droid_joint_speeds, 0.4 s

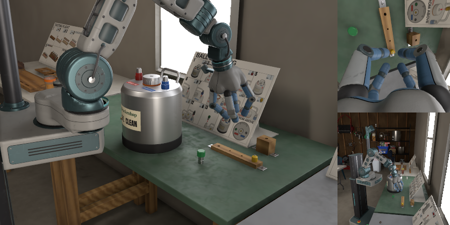R joints 76 -79 21 109 0 29 40, 559 -134 170, 34 2 -94, 75 -60 26, 33, tips 0 -27 157, 26 0 158, 0 26 157, -26 0 157. Torso joints 592. Base. Camera -64 -1020 554, 39 86 -34, 91 -41 1

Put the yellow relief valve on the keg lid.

[-0.54, 0.81, 0.87, -1.00, -0.04, 0.86, -0.45, 0.79, 0.000, 0.000, 0.000, 0.000, 0.000, 0.000, 0.000, 0.000, 0.000, 0.000, 0.000, 0.000, 0.000, 0.000, 0.000, 0.000]
